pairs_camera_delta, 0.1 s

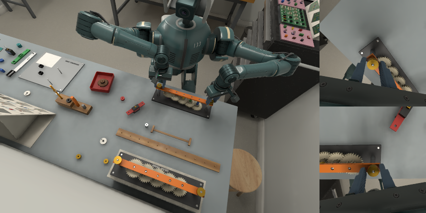R -1 -114 854, -5 50 86, -99 -13 1, 32. L 266 -28 819, -5 50 86, -94 27 -21, 32. Base. Camera 785, 5 -50 -86

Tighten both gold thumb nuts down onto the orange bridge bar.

R: rotation rx=+1.6 ry=-15.0 rz=-25.9 | L: position x=-1 y=+1 z=+0 rotation rx=+1.6 ry=-15.0 rz=-25.9
